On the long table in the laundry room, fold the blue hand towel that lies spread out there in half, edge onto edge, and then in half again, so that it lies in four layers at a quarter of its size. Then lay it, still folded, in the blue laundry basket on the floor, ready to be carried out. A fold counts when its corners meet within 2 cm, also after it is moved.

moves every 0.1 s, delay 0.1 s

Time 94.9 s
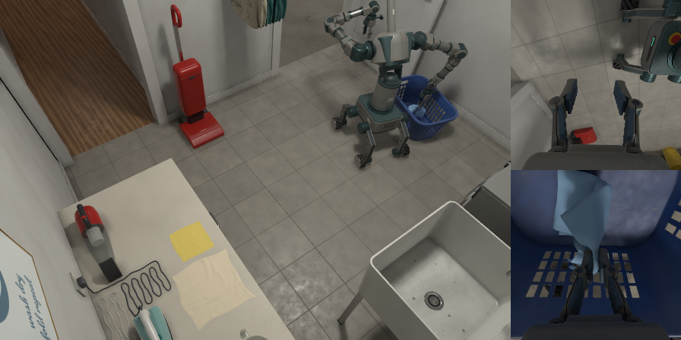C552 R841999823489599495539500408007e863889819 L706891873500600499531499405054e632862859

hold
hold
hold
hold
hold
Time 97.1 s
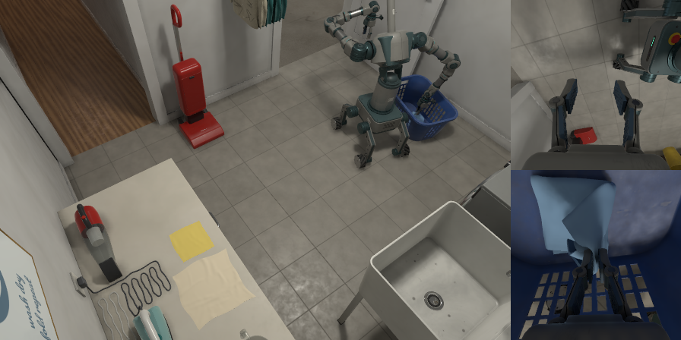C552 R841999819490599498521500402007e856906812 L706891873500600499531499405054e632862859

hold
hold
hold
hold
hold
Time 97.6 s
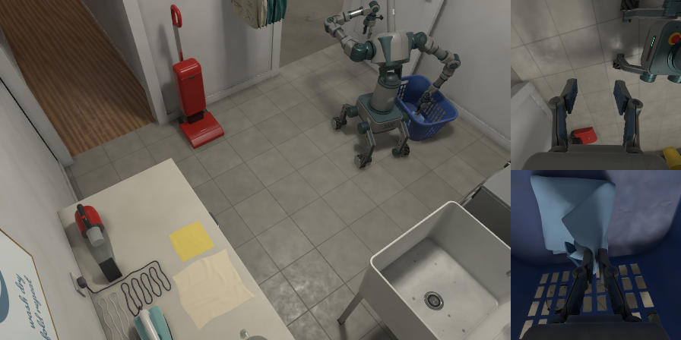C552 R841999819490599498521500402007e856906812 L706891873500600499531499405054e632862859

hold
hold
R500503509500503500500
R499508518500506500500
R499512524500506499500
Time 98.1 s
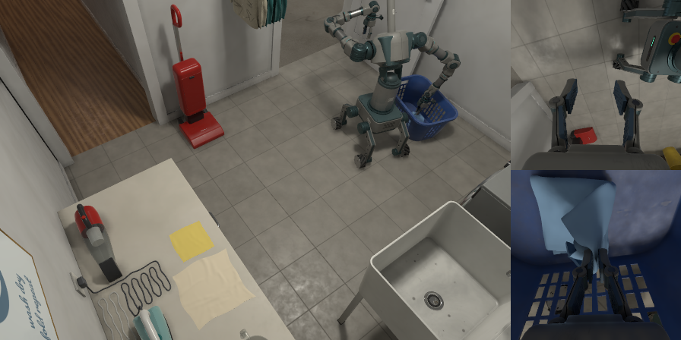C552 R841999820490599498520500402007e856906813 L706891873500600499531499405054e632862859

R499514523500505499500
R498515522500504500500
R498514518500503500500
R499507511
R499501503
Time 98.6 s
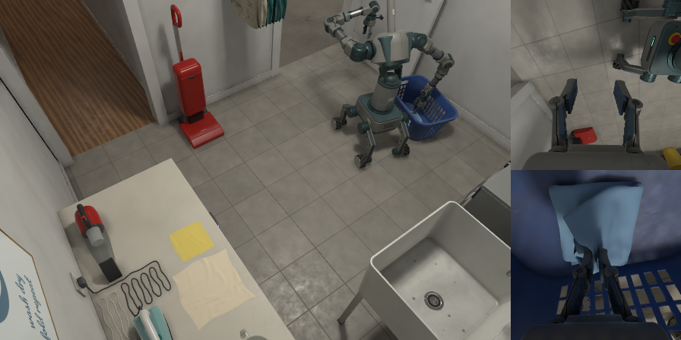C552 R841999832490599499511500401007e851914825 L706891874500600499531499405054e632862859

R500498500
hold
hold
hold
hold
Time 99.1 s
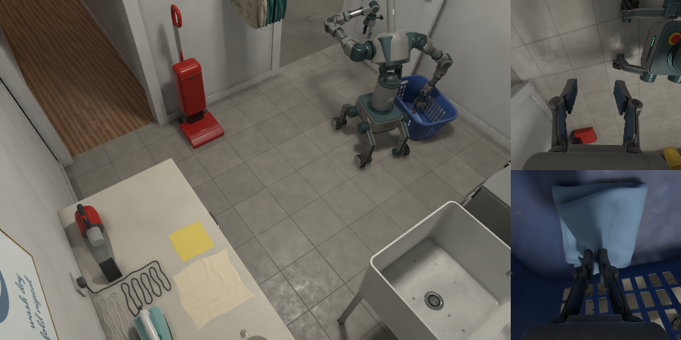C552 R841999833490599499511500401007e851915826 L706891873500600499531499405054e632862859

hold
hold
R506503502500502499500
R512508505500503498500
R515510508501504496500e487512528
R515511508501504496500e483514528
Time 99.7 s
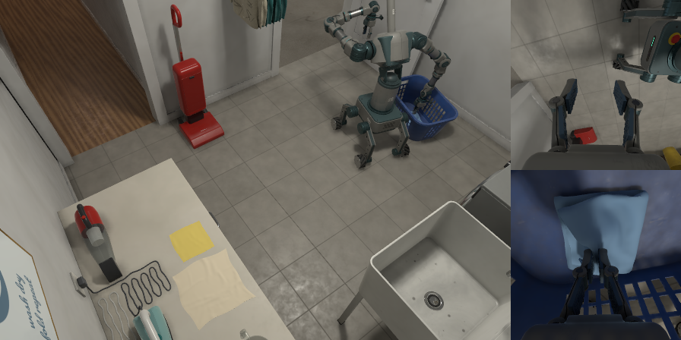C552 R844999834492600499508500400007e849917831 L706891874500600499531499405054e632862859

R514513509501503496500e478518524
R510515509500502496500
R506516509499501495500
R502515508499501495516
R500509505
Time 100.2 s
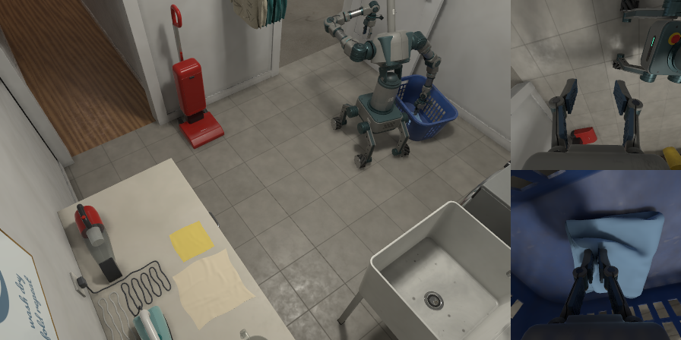C552 R849999840498600500504500400007e837926842 L706891873500600499531499405054e632862859

R500502502500500499534
R499498504
R499498506500500499519
R499498510
R499497513
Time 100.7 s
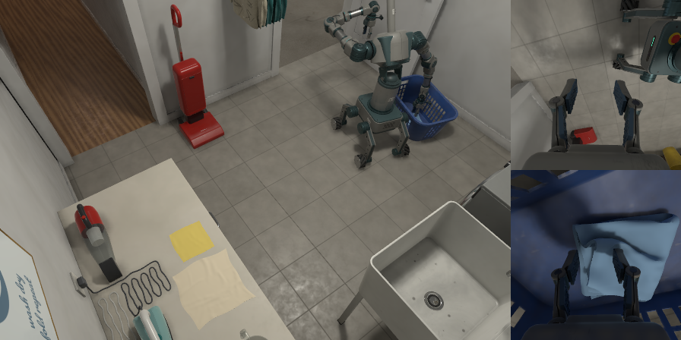C552 R850999843500600500503500400050e832930844 L706891873500600499531499405054e632862859

R499494513
R499489511
R499483506
R498479500
R495479496500500501500
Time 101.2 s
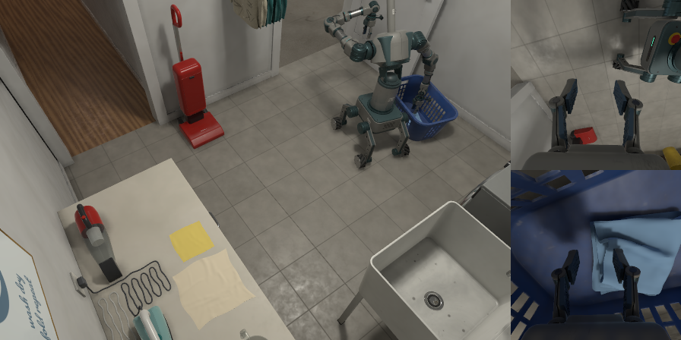C552 R849999849501600500503500400050e834926848 L706891874500600499531499405054e632862859

R489483495
R487486496e520489470
R489487498501499500500
R487488499
R487489498501499500500
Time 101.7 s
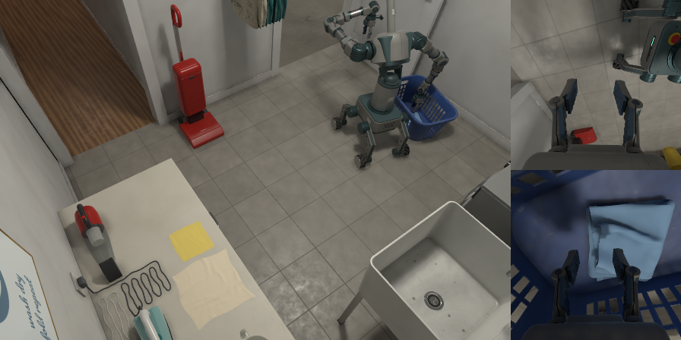C552 R845999847500600499504499400050e847918836 L706891873500600499531499405054e632862859

R480490494501498500500
R469490489500497501500
R465491488500497501500
R470492490501497500500
R480495493
